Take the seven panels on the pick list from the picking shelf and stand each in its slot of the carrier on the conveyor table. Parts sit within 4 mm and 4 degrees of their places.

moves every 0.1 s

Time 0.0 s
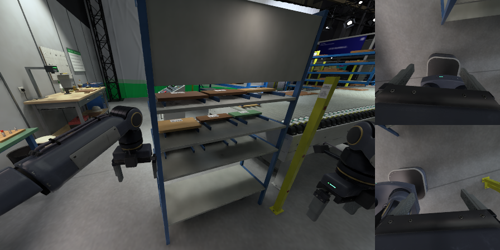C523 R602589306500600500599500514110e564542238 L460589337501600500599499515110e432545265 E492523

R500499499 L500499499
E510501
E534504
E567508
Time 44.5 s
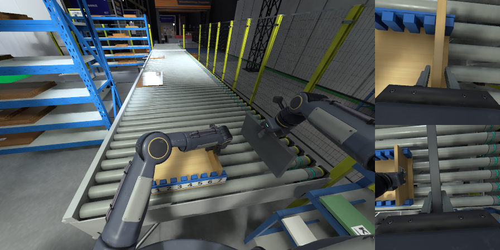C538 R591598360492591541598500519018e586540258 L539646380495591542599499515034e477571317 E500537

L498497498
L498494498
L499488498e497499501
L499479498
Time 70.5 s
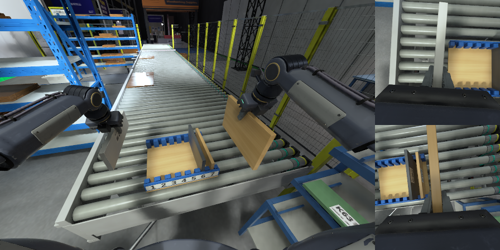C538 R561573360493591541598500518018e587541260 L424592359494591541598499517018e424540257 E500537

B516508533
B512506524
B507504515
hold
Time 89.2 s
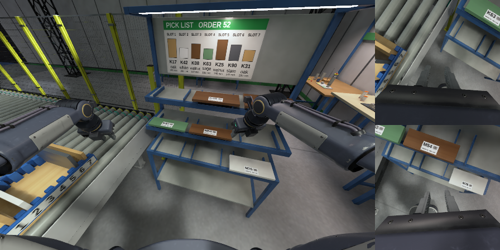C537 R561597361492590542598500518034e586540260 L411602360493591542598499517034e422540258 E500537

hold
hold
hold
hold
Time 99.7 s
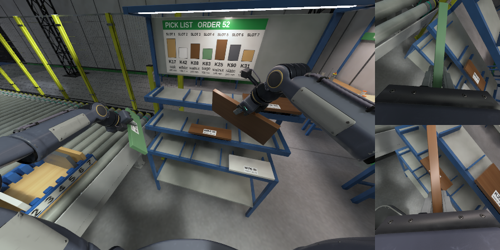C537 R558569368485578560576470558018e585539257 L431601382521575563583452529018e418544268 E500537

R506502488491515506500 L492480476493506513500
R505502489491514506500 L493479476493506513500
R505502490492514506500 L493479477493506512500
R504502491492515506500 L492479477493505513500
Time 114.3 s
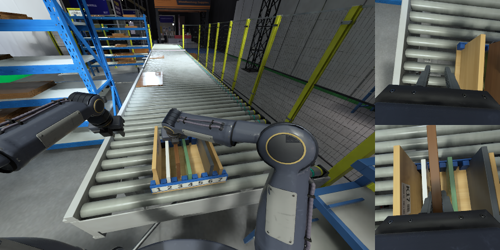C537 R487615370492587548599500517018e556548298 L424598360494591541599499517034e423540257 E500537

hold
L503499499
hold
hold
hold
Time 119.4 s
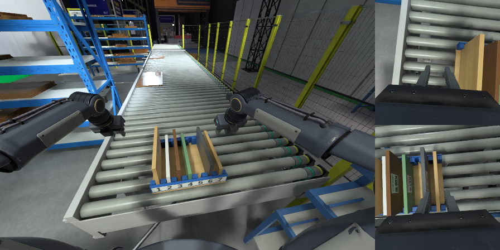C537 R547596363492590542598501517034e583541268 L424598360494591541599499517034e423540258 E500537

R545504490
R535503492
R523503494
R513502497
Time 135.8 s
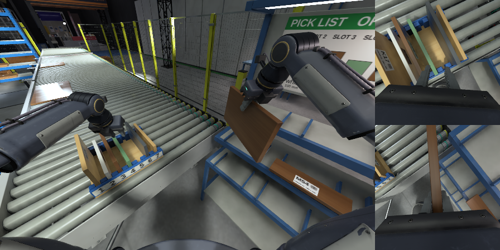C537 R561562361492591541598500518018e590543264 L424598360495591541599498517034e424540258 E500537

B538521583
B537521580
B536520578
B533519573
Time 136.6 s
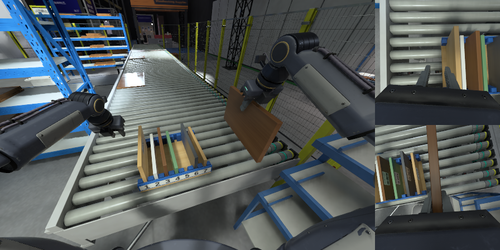C538 R561562361492591541598500518018e590543266 L424598360495591541599498517034e424540257 E500537

B519511542
B516509534
B512506526
B508504517
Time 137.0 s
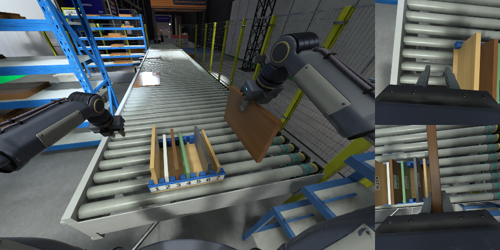C538 R561562361492591541598500518018e589543267 L424598360495591541599498517034e424540257 E500537

hold
hold
hold
hold
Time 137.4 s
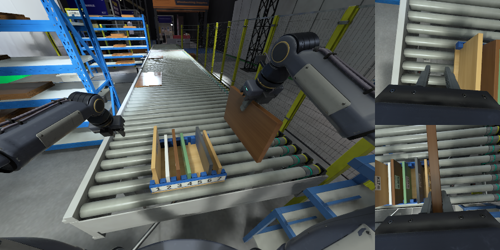C537 R561562361492591541598500518018e588543269 L424598360495591541599498517034e423540257 E500537

hold
hold
hold
R494499499
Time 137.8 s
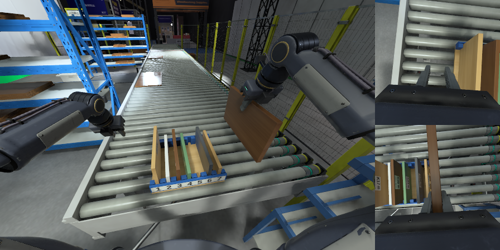C537 R561562361492591541598500518018e588543269 L424598360495591541599498517034e423540257 E500537

R487502501
R474505504501500501500
R463508506
R455511508502500501500
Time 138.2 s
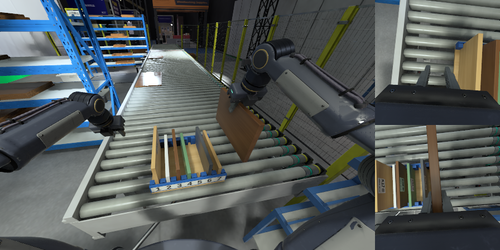C537 R549566364492590542598500518018e587543273 L424598360495591541599498517034e423540257 E500537

R450515510502500502500
R450519509502500502500
R452524508
R455529509502500501500
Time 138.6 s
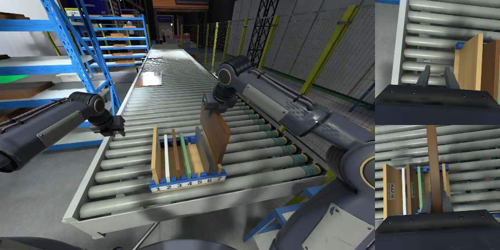C537 R528576368491589545599502517018e583545282 L424598360495591541599498517034e423540257 E500537

R458533511e488508527
R466538511502500500500e490509526
R474542510502499499500
R486542508
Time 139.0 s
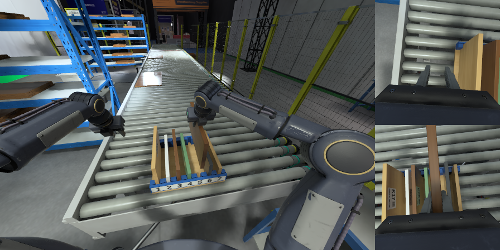C538 R514594373491587548598501518018e578548292 L424598360495591541599498517034e423540257 E500537

R494539506501500499500
R499529503
R501518500
R501507498
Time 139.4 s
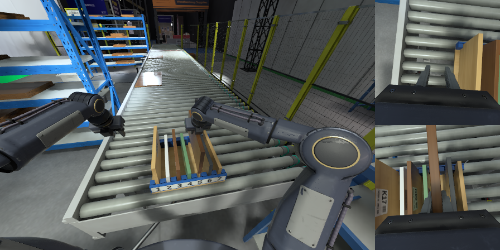C538 R513606375492587549599500517018e578550295 L424598360495591541599498517034e423540257 E500537

hold
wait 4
R501497499
R502497499
hold
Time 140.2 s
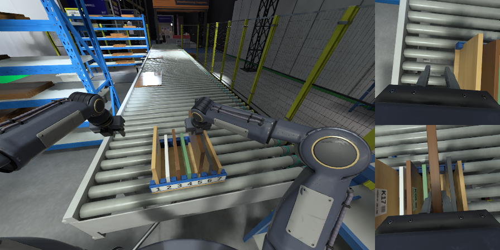C538 R513606375492587548599500517018e578550295 L424598360495591541599498517034e423540257 E500537

hold
hold
R499502498
R497506497
R497512497
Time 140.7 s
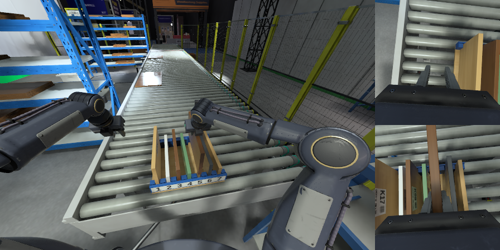C538 R513608375492587548599500517018e577550296 L424598360495591541599498517034e423540257 E500537

R499513497
R501512496
R500507495499500501500
R500505496498500500500
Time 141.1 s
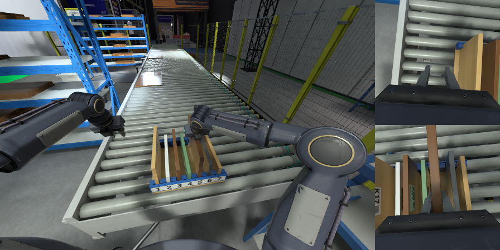C538 R512614374492587548598500518018e577551296 L424598360495591541599498517034e423540257 E500537

R500505499497500500500
R499507500496500500500
R499509501496500500500e498509513
R498512501496500500500
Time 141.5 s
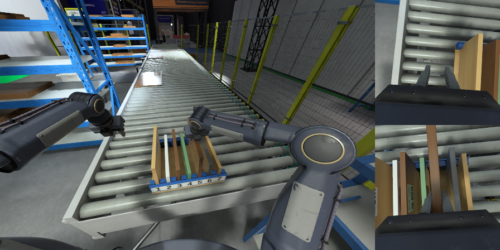C538 R512617375493589545598499518018e577552299 L424598360495591541599498517034e423540257 E500537

R498515502496500500500
R499515501
R499514500
R500511499
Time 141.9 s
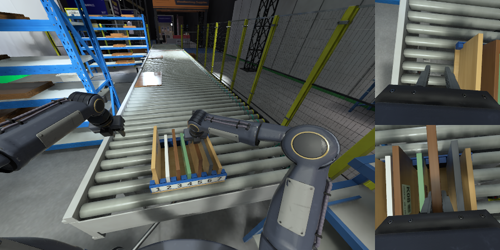C538 R512624376494590542598499518018e576555303 L424598360495591541599498517034e423540257 E500537

R500507498
hold
hold
R499501498500500501516
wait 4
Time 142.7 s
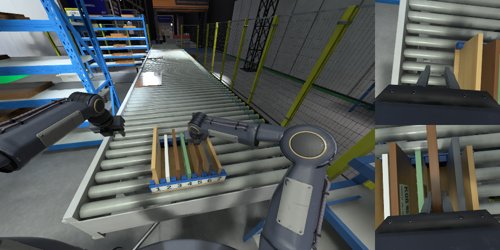C537 R512626376493591542598499518018e576556304 L424598360495591541599498517034e423540257 E500537

hold
hold
hold
hold
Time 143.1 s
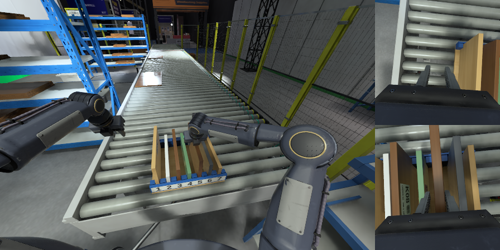C537 R511627376493591542598500518034e576556304 L424598360495591541599498517034e423540257 E500537

R501495499
R501489499
R500478498
R500469497
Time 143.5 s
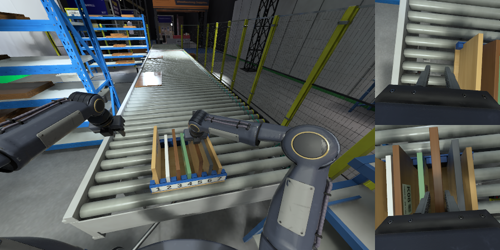C537 R511622376493591542598500518034e576555302 L424598360495591541599498517034e423540257 E500537

R502460497
R505456497e502495492
R514454494
R526457490
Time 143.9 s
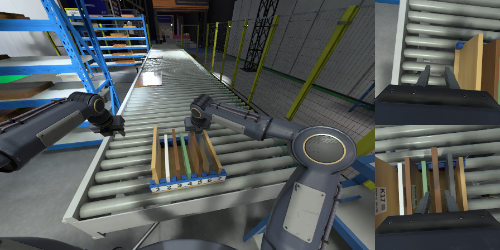C537 R514604375492591542598500518034e577551298 L424598360495591541599498517034e423540257 E500537

R537463487
R544472485
R549484484
R550494483
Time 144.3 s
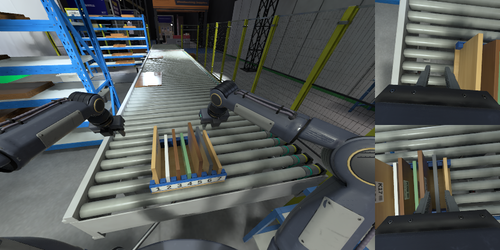C537 R531592369492590542598500518034e585546284 L424598360495591541599498517034e423540257 E500537

R553502482499500500500
R551507482
R546510484
R537509488500500501500
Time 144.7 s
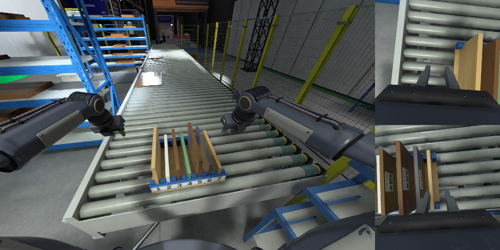C537 R553595363492591541598500518034e589542266 L424598360495591541599498517034e423540258 E500537

R526507491
R516504494
R507501497
R502500498
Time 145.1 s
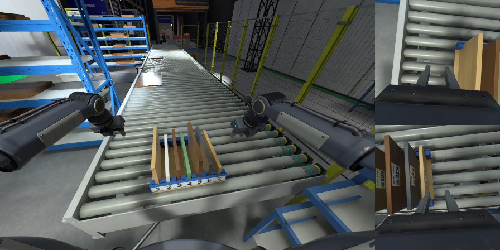C537 R561597360491591541598501518034e588541261 L424598360495591541599498517034e423540258 E500537

hold
hold
hold
hold
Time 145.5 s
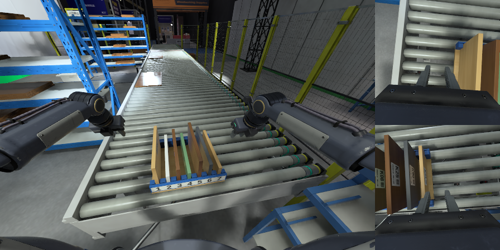C537 R561597360491591541598501518034e588541260 L424598360495591541599498517034e423540258 E500537

hold
hold
hold
hold
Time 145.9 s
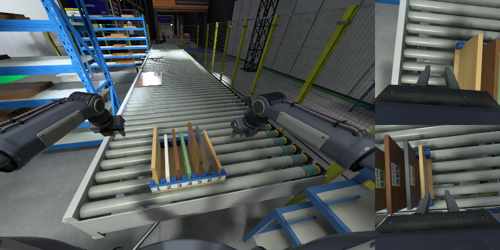C537 R561597360491591541598501518034e588541260 L424598360495591541599498517034e423540258 E500537

done
